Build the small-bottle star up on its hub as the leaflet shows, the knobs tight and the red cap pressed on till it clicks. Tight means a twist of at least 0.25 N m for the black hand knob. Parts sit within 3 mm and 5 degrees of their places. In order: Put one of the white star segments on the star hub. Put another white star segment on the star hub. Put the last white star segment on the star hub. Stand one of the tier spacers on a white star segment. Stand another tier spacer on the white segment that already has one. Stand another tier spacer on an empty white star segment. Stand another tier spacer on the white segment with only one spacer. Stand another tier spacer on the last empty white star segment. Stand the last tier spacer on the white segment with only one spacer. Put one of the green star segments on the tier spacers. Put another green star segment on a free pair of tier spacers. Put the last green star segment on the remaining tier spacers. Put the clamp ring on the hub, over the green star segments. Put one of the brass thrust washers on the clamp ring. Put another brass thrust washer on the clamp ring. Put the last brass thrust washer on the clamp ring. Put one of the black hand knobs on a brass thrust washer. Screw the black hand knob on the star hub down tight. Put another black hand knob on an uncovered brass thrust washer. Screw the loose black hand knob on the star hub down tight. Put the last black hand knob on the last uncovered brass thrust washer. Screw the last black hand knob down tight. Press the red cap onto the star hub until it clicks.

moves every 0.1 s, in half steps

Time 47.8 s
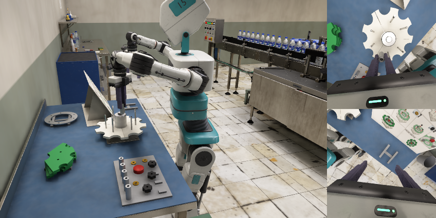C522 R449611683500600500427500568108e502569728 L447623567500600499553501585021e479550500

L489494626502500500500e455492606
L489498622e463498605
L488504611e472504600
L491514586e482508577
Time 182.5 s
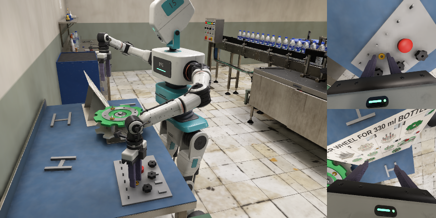C522 R404612668500600500515500599098e432571732 L475670466500600500536500593039e540583499

hold
L500502500500500500461
hold
L500500500
hold
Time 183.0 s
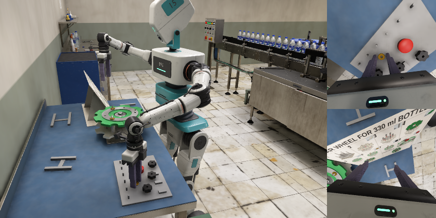C522 R404612668500600500515500599098e432571732 L476671466500600500536500593036e540584499

hold
hold
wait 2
L500484504
L499466512500502500500
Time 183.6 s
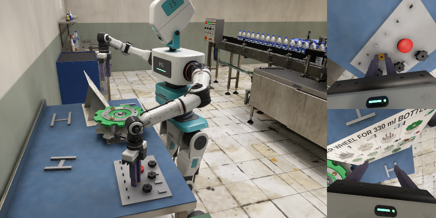C522 R404612668500600500515500599098e432571732 L475670466500600500536500593023e540583499

L494446538500504500500
Re500500500 L491436563500506498500e522466498
L491432588500508498500e520466498
L489434603502510498500e518472500
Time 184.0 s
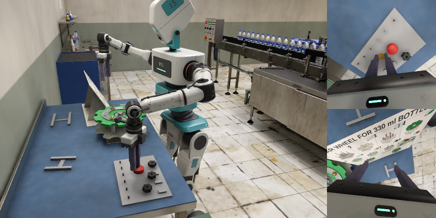C522 R404612668500600500515500599098e432571732 L474659476500600499540501592023e545577498

L486438613502512500500e508474501
L488444615502512498500
L488448617502510498500
L486450619502508498500
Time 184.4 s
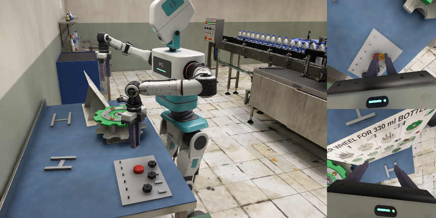C522 R404612668500600500515500599098e432572732 L471644504500600499548501588023e546572499

L485454621502510498500
L485456621502510498500e457474508
L485458623502510500500e446472513
L485460623502508500500e442470516
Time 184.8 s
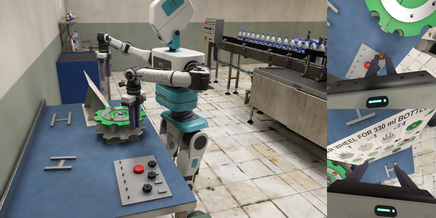C522 R404612668500600500515500599098e432571732 L468634530500600499554501584023e537567500

L485464623502510500500e433470521
L485468623502510498500e425470528
L485472625502510498500e420470536
L485476625502512500500e419472544
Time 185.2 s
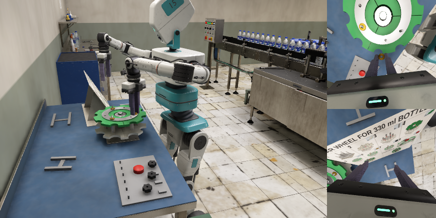C522 R404612668500600500515500599098e432571732 L465627557500600499560501580023e520560507

L485486621502512500500e420476550
L489496609502510500500e426482553
L492512582502508500500
L493526552
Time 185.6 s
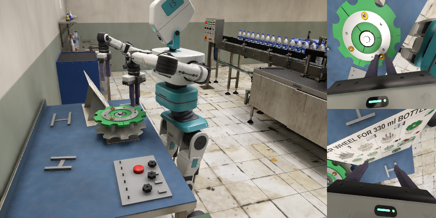C522 R404612668500600500515500599098e432571732 L463626580500600499566501575023e504556518

L496528524
L497518506
L500508500
hold
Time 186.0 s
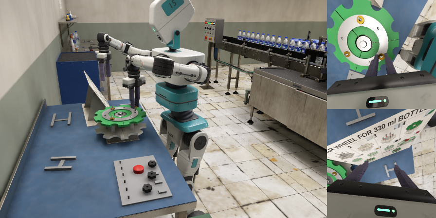C522 R404612668500600500514500599098e432572732 L462630583500600500566500575023e502558520

hold
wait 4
L500508500
L500516498
L500520500
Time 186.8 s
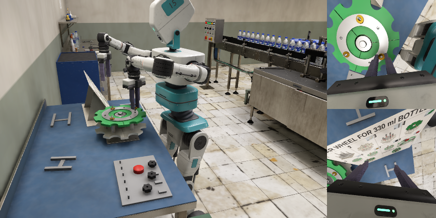C522 R404612668500600500515500599098e432572732 L462632582500600500566500575023e502559519

L500518500502500500500
L500516500
L500516500
L500516500
